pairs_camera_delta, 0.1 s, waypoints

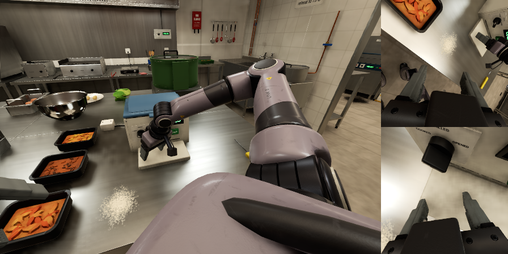R -148 94 607, -34 62 70, 65 -38 66, 68. L -264 132 237, 19 43 89, 55 -79 27, 66. Camera 430, 0 -87 -50

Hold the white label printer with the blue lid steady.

R: position x=-2 y=+10 z=+8 rotation rx=+0.1 ry=-0.4 rz=+0.0 | L: position x=-2 y=+2 z=+7 rotation rx=+5.0 ry=+0.9 rz=-0.6 grip=-7
